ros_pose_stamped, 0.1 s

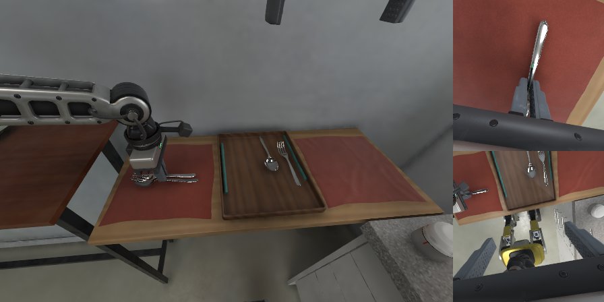R 317 -129 381, 0 0 -100, 0 -100 0, 110. L 407 140 34, 0 0 -100, -100 1 0, 6. Base. Head -5 45. Camera 121 -7 396, 70 -6 -71, -9 -100 0
right_pose: {position: {x: 0.3166, y: -0.1289, z: 0.3808}, orientation: {x: -1.000, y: 0.000, z: 0.000, w: 0.001}}
right_gripper: {position: 0.1100}
left_pose: {position: {x: 0.4073, y: 0.1401, z: 0.0344}, orientation: {x: -0.704, y: 0.710, z: 0.000, w: 0.001}}
left_gripper: {position: 0.0065}
base: {forward: 0.0000, left: 0.0000, turn_left: 0.000}
head: {pan: -0.088, tilt: 0.785}

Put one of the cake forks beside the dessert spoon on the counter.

right_pose: {position: {x: 0.3165, y: -0.1288, z: 0.3808}, orientation: {x: -1.000, y: 0.000, z: 0.000, w: 0.001}}
left_gripper: {position: 0.0044}
base: {forward: -0.0001, left: 0.0001, turn_left: 0.000}
